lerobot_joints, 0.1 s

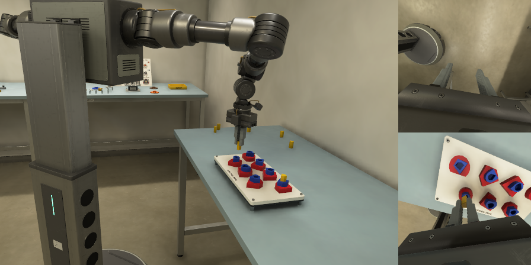R joints 73 93 -102 124 -64 -15 134, 256 -531 978, 0 0 -100, -29 -96 0, 11. L joints 90 78 -111 121 -73 -10 75, 344 480 1005, 0 0 -100, 84 54 0, 56. Torso joints 889. Base. Camera -783 -839 1357, 86 40 -31, 43 -90 4
{"right_j1.pos": 72.6, "right_j2.pos": 93.3, "right_j3.pos": -102.0, "right_j4.pos": 123.7, "right_j5.pos": -64.4, "right_j6.pos": -15.1, "right_j7.pos": 133.8, "right_grip.pos": 10, "left_j1.pos": 90.2, "left_j2.pos": 77.8, "left_j3.pos": -110.5, "left_j4.pos": 121.5, "left_j5.pos": -72.7, "left_j6.pos": -10.4, "left_j7.pos": 74.7, "left_grip.pos": 51, "t1.pos": 889.4, "forward.pos": 0.0, "left.pos": 0.0, "turn_left.pos": 0.0}

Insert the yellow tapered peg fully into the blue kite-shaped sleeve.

{"right_j1.pos": 70.9, "right_j2.pos": 93.0, "right_j3.pos": -103.4, "right_j4.pos": 122.8, "right_j5.pos": -61.3, "right_j6.pos": -15.9, "right_j7.pos": 134.3, "right_grip.pos": 8, "left_j1.pos": 90.2, "left_j2.pos": 77.8, "left_j3.pos": -110.5, "left_j4.pos": 121.5, "left_j5.pos": -72.7, "left_j6.pos": -10.4, "left_j7.pos": 74.6, "left_grip.pos": 51, "t1.pos": 889.4, "forward.pos": 0.0, "left.pos": 0.0, "turn_left.pos": 0.0}
